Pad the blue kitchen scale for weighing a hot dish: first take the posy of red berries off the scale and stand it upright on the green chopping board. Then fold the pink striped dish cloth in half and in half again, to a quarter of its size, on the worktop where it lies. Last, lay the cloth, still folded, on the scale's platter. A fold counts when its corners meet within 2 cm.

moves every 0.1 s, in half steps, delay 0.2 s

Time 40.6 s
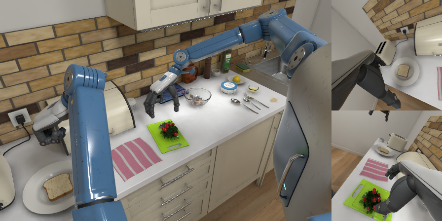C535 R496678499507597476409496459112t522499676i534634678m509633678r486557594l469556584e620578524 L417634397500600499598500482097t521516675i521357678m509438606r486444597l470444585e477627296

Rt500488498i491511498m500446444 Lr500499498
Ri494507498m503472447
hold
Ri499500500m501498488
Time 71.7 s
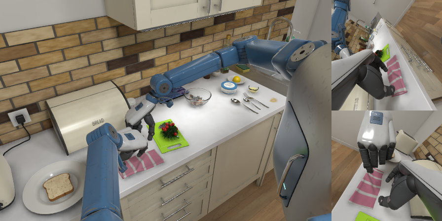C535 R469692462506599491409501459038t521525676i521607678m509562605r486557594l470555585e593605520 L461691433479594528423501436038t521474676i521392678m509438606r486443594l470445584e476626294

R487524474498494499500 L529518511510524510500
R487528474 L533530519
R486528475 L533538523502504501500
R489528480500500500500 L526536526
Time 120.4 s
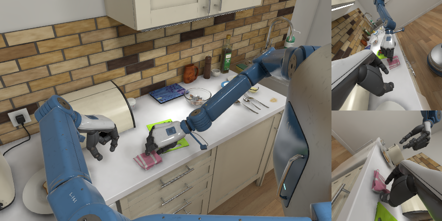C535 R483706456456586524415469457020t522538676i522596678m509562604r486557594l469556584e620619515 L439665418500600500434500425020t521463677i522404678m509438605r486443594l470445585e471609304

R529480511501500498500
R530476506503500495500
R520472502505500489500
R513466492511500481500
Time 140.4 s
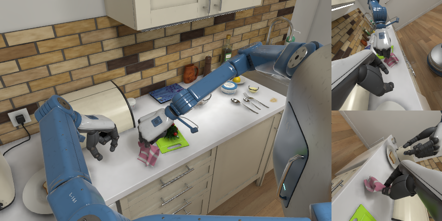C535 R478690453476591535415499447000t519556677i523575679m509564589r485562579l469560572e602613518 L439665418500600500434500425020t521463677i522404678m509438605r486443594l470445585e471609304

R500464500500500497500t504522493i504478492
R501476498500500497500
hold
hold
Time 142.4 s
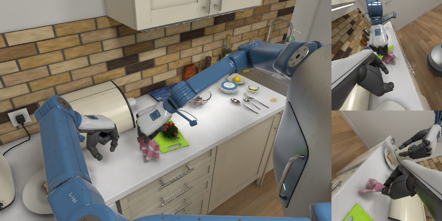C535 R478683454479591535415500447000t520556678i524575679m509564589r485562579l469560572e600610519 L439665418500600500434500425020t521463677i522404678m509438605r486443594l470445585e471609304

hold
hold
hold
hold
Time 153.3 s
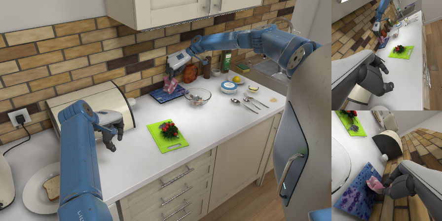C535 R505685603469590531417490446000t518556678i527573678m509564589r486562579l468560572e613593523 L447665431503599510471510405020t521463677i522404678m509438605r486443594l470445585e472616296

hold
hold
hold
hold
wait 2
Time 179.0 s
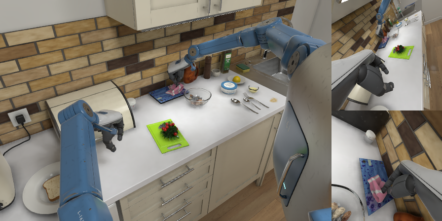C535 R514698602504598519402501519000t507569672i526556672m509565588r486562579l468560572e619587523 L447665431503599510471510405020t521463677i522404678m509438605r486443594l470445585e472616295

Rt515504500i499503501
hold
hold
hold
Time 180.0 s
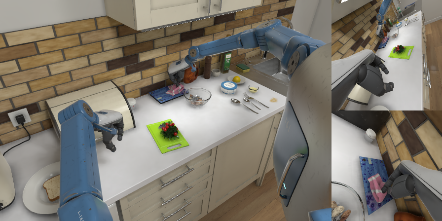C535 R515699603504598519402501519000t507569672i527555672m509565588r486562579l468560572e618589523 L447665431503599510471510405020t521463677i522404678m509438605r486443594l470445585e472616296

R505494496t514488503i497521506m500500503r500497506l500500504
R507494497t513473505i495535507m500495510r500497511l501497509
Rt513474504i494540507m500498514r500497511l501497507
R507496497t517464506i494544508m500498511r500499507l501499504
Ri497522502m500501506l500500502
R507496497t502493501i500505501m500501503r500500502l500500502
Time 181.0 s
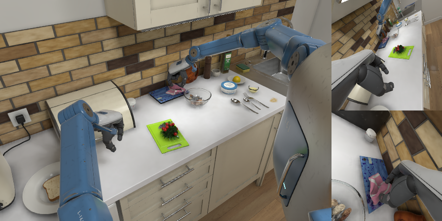C535 R516699603504598519402501519026t522534677i521600679m509562605r486557593l469557582e619589523 L447665431503599510471510405020t521463677i522404678m509438605r486443594l470445585e472616295

R508494499i500499500
R514486500l500499501
R522474503
R525464503500498500500
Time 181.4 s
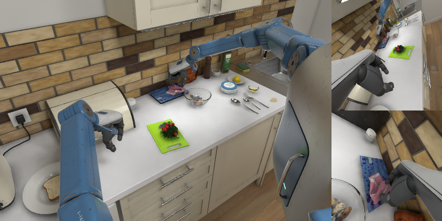C535 R516699603504598519402501519023t522536677i522597678m509562605r486557594l470556584e619588523 L447665431503599510471510405020t521463677i522404678m509438605r486443594l470445585e472616295

R523458502
R520448497500494497500
R516440494499492494500
R512438494497490493500
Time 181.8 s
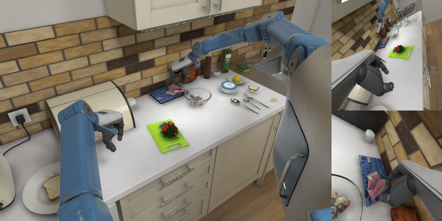C535 R520693604504598519402500518023t522536677i522597678m509562606r486557594l469555585e620580524 L447665431503599510471510405020t521463677i522404678m509438605r486443594l470445585e472616295

R509444494497492493500
R509464494
R506484495
hold
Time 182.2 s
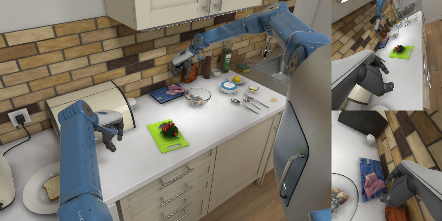C535 R522683604507598519401504513023t522536677i522597678m509562606r486557594l469555585e621571524 L447665431503599510471510405020t521463677i522404678m509438605r486443594l470445585e472616296

hold
hold
R514512490t500504500i500496500
R525530486t500505500i500494500
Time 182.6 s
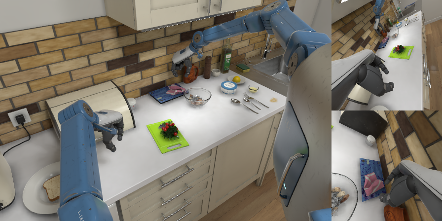C535 R523681604508598518401505512023t522536677i522597678m509562606r486557594l469555585e621570524 L447665431503599510471510405020t521463677i522404678m509438605r486443594l470445585e472616296

R533546481500500503500t500505500i500494500
R533548481t500505500i500494500
R531544483t500504500i500495500
R526536487t499500500i500498500l501500500
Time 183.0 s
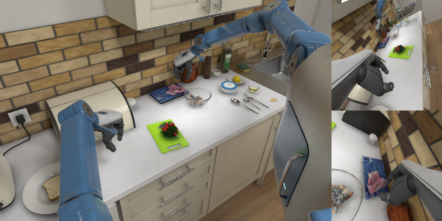C535 R526687602507598519401505512015t522540677i522592678m509562606r486557594l469555585e621570523 L447665431503599510471510405020t521463677i522404678m509438605r486443594l470445585e472616295

R517520490t500505499i501494499m500500499r500500499l501500499
Rt500502500i500499500m500499500r500500501l501500500
Rt500502500r500500501
R505494496
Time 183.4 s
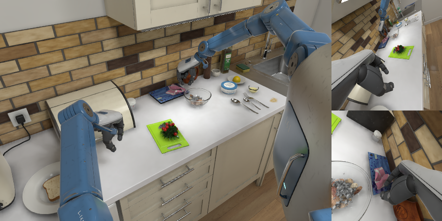C535 R531695600506598518401504512009t521544677i522587678m509562605r486557594l470555584e622570523 L447665431503599510471510405020t521463677i522404678m509438605r486443594l470445585e472616296

hold
hold
R503500495500490503500i500499500r500500499
R503506495498480506500t500504499i500495499m500500499l500500499
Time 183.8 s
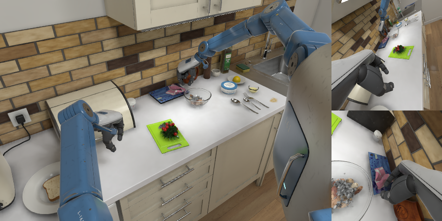C535 R531695600506598518401504512007t522546677i522587678m509561606r486557594l470555585e622570523 L447665431503599510471510405020t521463677i522404678m509438605r486443594l470445585e472616296

R503512492497472508500t500501500i500498500m500501500l500500501
R502514494499466509500t500502499i500497499l500500501
R503514492499464509500t500501500i500501500
R502512494499468509500
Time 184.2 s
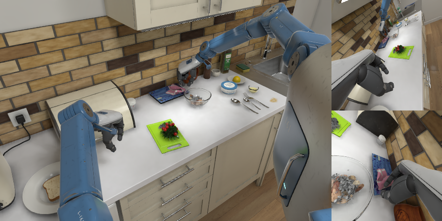C535 R530697599500598518400500498004t522548676i522584678m509562605r486557594l470555585e622574523 L447665431503599510471510405020t521463677i522404678m509438605r486443594l470445585e472616296

R505514493498478506500
R505516493498488503500m500499500
R503516495
R501518496
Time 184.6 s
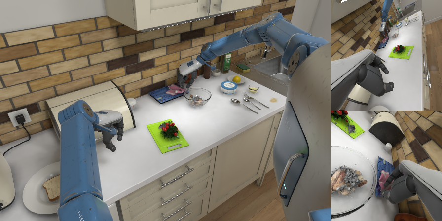C535 R529700599490598516403494478003t522549676i522584678m509562606r486557594l470555585e620583523 L447665431503599510471510405020t521463677i522404678m509438605r486443594l470445585e472616295

R503520495
R503518495
R505510496
hold
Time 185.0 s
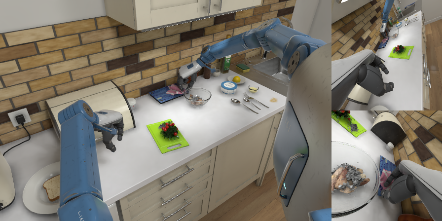C535 R529705598490598515403494477003t522549676i522584678m509562606r486557594l470555585e619589523 L447665431503599510471510405020t521463677i522404678m509438605r486443594l470445585e472616295

hold
Rt500498501i500501500
hold
Rt500501501i500498501
R502502497t500503501i500497501
Rt499504500i500495500
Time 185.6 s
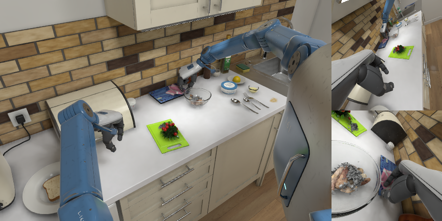C535 R529705598490598515403494477002t522550676i523584678m509562606r486557594l470555585e619590523 L447665431503599510471510405020t521463677i522404678m509438605r486443594l470445585e472616296

R502502497t500506500i501493500
Rt500506500i501493500
Rt500505500i501492499
Rt500507499i501492498
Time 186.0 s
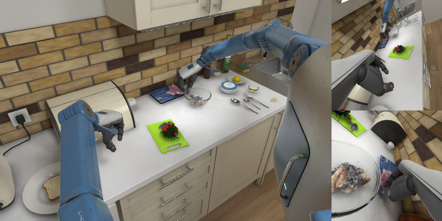C535 R529705598491598515403494477000t521553677i523580679m509561606r486557594l470555585e619590523 L447665431503599510471510405020t521463677i522404678m509438605r486443594l470445585e472616296

Rt500507499
Rt500506498i501493498l500500499
Rt501513496i502486496m500500496r500501497l500500497
Rt502519493i504479492m500499495r500500496l501500496
Rt502522492i504477491m500500495r500500496l501501496
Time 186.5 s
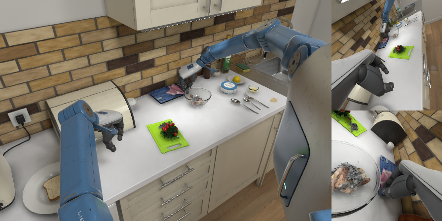C535 R529705598490598515403494477000t521555678i523576679m509561606r486557594l470555585e619590523 L447665431503599510471510405020t521463677i522404678m509438605r486443594l470445585e472616296

Rm500500495r500500496l501501496
Ri504478492m500500495r500500496l501501496
Rm500500496r500501496l501501497
Rm500500496r500501496l500501497
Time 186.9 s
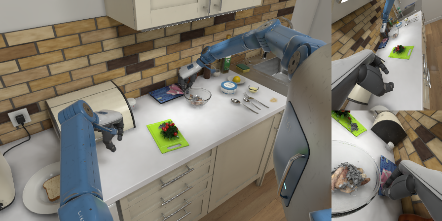C535 R529705599490598515403494477000t521556677i523575679m509561599r486557588l470556580e619590523 L447665431503599510471510405020t521463677i522404678m509438605r486443594l470445585e472616296

Rm500500496r499501496l500501497
Rm500500496r499501496l500501497
R502500497t503521493i501481493m500501497l500501497
R501492496t502519493i500482493m500502498r500502498l500501498
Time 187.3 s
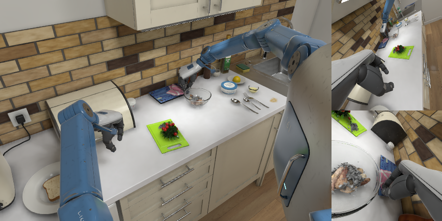C535 R529705598490598515403494477000t521555677i526573678m509561593r486558583l470558575e619590523 L447665431503599510471510405020t521463677i522404678m509438605r486443594l470445585e472616296

R496480495t502519494i500483494m500502498
R492468494t503518494i502484494r500502499
R487460494501498498500t504515496i502490496m500501499
R486460492502498497500t504511498i501493498
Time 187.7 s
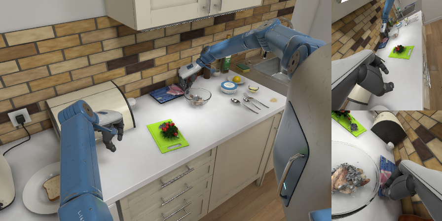C535 R528704598490598515403494477000t518554677i524571678m509563590r486560580l469559572e619589523 L447665431503599510471510405020t521463677i522404678m509438605r486443594l470445585e472616296

R483460493504498498500m500500502r499500501l501500501
R485464494504498498500m500499503r500500502l501499502
R486466495502498497500t504509497m500499503
R492478494m500499502r500500502l501499502
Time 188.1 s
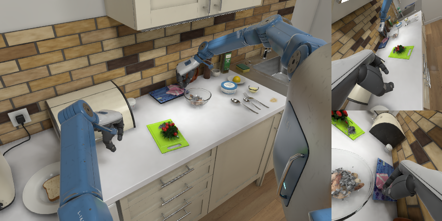C535 R525697598492598517403496476000t518555678i523574679m509564589r486561580l469559572e619585523 L447665431503599510471510405020t521463677i522404678m509438605r486443594l470445585e472616295

hold
Rm500500501
Rr500499500
hold
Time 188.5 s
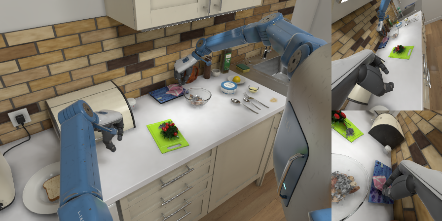C535 R523693598494598517403498475000t518555677i524573678m509563593r486560583l470558575e619583524 L447665431503599510471510405020t521463677i522404678m509438605r486443594l470445585e472616296

R496488495503500500500
R482472490504496501500
R470456487507494500500t504510497
R464448485507492500500
R462446485508492499500
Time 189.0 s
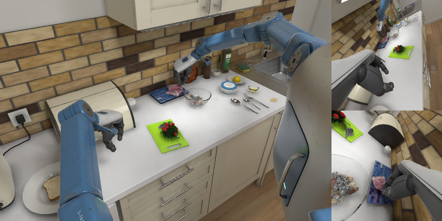C535 R521692597494598519403499474000t518555677i524573678m509563593r486559583l470558575e619582524 L447665431503599510471510405020t521463677i522404678m509438605r486443594l470445585e472616295

R460446487508492499500
R460448484507490500500
R461448482508490503500
R461450480509488501500
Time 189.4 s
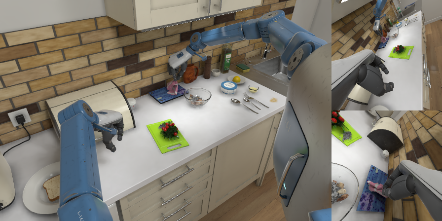C535 R513682596494597524405501469000t518555677i524573678m509563593r486559583l470558575e619580524 L447665431503599510471510405020t521463677i522404678m509438605r486443594l470445585e472616296

R461452480509488501500t504511497i502491497
R460454477508490503500t503510498i501492498
R465460480508492503500i501492497
R477470484506492502500
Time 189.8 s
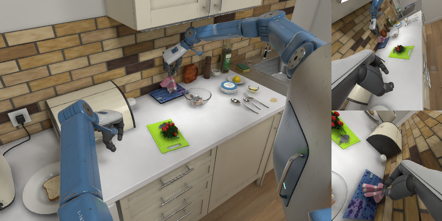C535 R504673593491595529408503462000t518555677i524573678m509563593r486559583l470558575e618580524 L447665431503599510471510405020t521463677i522404678m509438605r486443594l470445585e472616296

R490482490i501493498
Rt504513497i501495499
hold
Rt504512497i501494498m500500499r500501499l500500499
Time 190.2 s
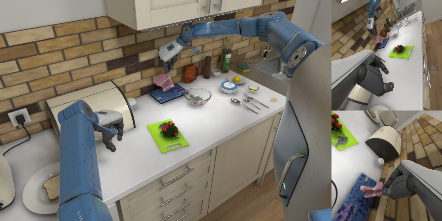C535 R498667590489594532410504457000t518554678i525567676m509563593r486559583l470558575e618580524 L447665431503599510471510405020t521463677i522404678m509438605r486443594l470445585e472616296

Rt504513496i501491497m500500498r499501498l500501499
Rt503504499i499503501m500500502r500500501l500500501
Rm500499507r500498506l501498505
Rm500499509r500498508l501498507
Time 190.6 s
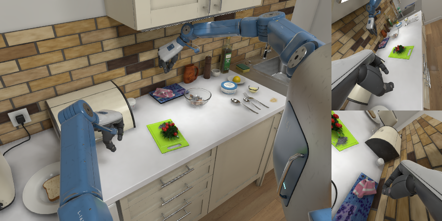C535 R498667591488594532410503457000t518556678i524570678m509563592r486560582l469558574e618580524 L447665431503599510471510405020t521463677i522404678m509438605r486443594l470445585e472616296

Rm500499508r500498507l501499506
Rr500499505l500499504
Rm500500503
Rl500500502
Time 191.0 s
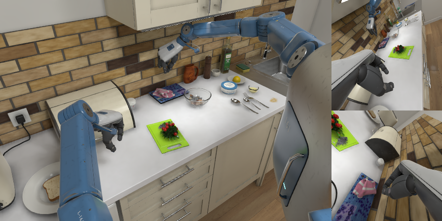C535 R498667590488594532410503457000t518556678i523574679m509562602r486558590l470556581e618580524 L447665431503599510471510405020t521463677i522404678m509438605r486443594l470445585e472616295

Rm500500502r500500501
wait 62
Rt503503499
hold
hold
Rt502504499i500499500
Rm500500499
hold
Rt502505499i500498499r500500499l501500499
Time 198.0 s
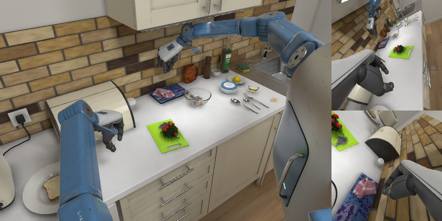C535 R498667591488594532410503457000t519556677i523574679m509561606r486557593l469556585e618580524 L447665431503599510471510405020t521463677i522404678m509438605r486443594l470445585e472616295

Rm500500499
Ri501497499m500500498r500500498l501500498
Rt502505498i501496499m500500497r500501498l500500498
Rm500500497r500501497l500500497
Rm500500497
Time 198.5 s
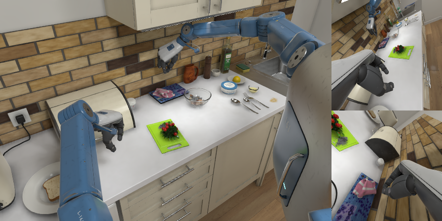C535 R498667590488594532410503457000t519558677i524575679m509561603r486557592l470556583e618580524 L447665431503599510471510405020t521463677i522404678m509438605r486443594l470445585e472616295

Rr500500497l500501498
Rm500501498r500501498l500501498
R501510491502498501500t502501499i500500499m500500499r500500499l501500500
R496526485503496502500t502490500i499511501m500500503r500500503l501500502
R493540478504494505500t501481500i498519500m500500506l501498504
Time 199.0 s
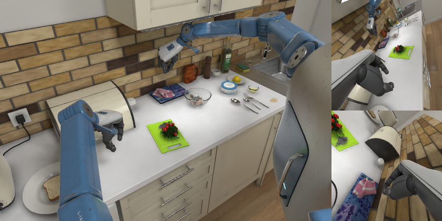C535 R498667591488594532410503457000t519557677i524574679m509562599r486558588l469557579e618580524 L447665431503599510471510405020t521463677i522404678m509438605r486443594l470445585e472616295

R490542476505492506500t501481500i498520500r500500503
R493544475505490506500r500500503l500500503
R491546474504490505500r500499502
R493546475503492507500t500499500
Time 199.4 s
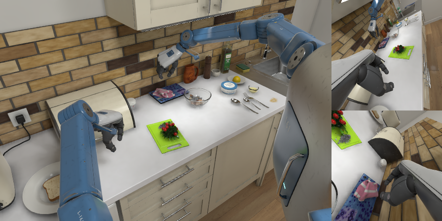C535 R496676587484593534412502453018t521538676i522594678m509562605r486558592l470555583e618582524 L447665431503599510471510405020t521463677i522404678m509438605r486443594l470445585e472616296

R493546475503492507500
R495546479504492505500
R494544484504494505500t500501500
R499544487e480542498
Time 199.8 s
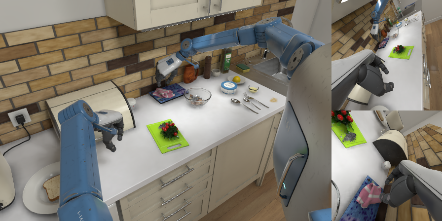C535 R494686582478591534415499448022t521536676i522597678m509562605r486557593l470556585e617586524 L447665431503599510471510405020t521463677i522404678m509438605r486443594l470445585e472616296

R500544490502498501500
R501536496
R502532497
R504526498
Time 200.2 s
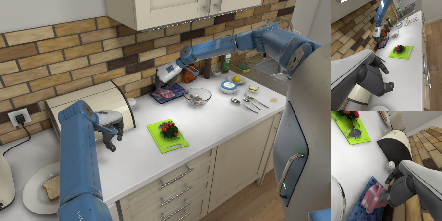C535 R492695581476590535416499445021t521537676i522597678m509562605r486557593l470556585e615592523 L447665431503599510471510405020t521463677i522404678m509438605r486443594l470445585e472616296

R505524496
R505524496
R504524498
R502514497i499500500
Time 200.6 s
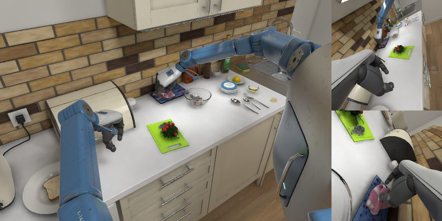C535 R493701581476591535416499445021t521537676i522597678m509562605r486557593l470556585e613597522 L447665431503599510471510405020t521463677i522404678m509438605r486443594l470445585e472616296

R502504497i500499499
hold
hold
hold
hold
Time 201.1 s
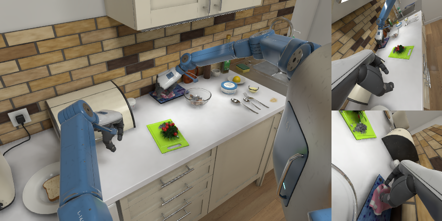C535 R493704581476590535416499445020t521537676i522595677m509562605r486557593l470556585e613600522 L447665431503599510471510405020t521463677i522404678m509438605r486443594l470445585e472616296

Rt500501500
Rt500504500i499498500
hold
Rt500504500i500498500
Rt500503500i500497500
Rt500503500
